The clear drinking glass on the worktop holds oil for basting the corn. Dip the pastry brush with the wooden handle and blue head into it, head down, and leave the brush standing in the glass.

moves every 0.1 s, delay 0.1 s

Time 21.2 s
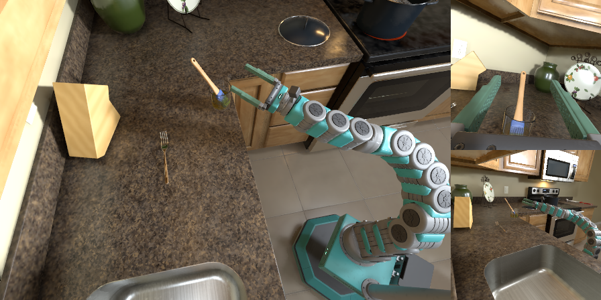C561 R507619379415476547551485585080e626649335

done
